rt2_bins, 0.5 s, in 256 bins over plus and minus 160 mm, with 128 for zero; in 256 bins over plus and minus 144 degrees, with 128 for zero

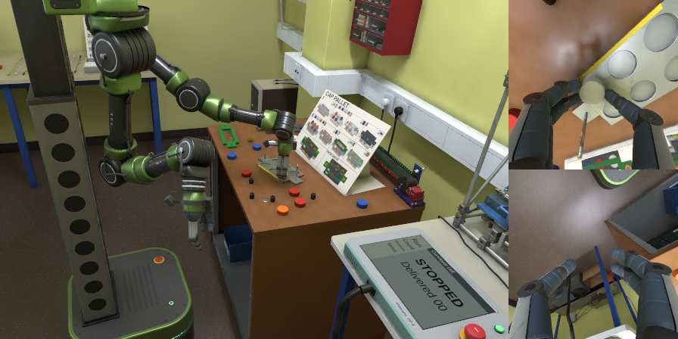R 207 -467 116, 16 0 -99, 55 83 9, 50, tips 0 -34 146, 12 33 146, -12 33 146. L 633 -101 34, -2 -3 -100, 57 82 -4, 32, tips 0 24 145, 12 -24 147, -12 -24 147. Base. Camera -9 -1297 826, 34 79 -50, 93 -38 4

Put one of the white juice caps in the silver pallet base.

0 128 128 128 128 128 128 154 128 128 128 128 128 128 128 128 128 129 129 128 128 128 128 222 128 128 128 128 128 128 128 128 128 128 128 128
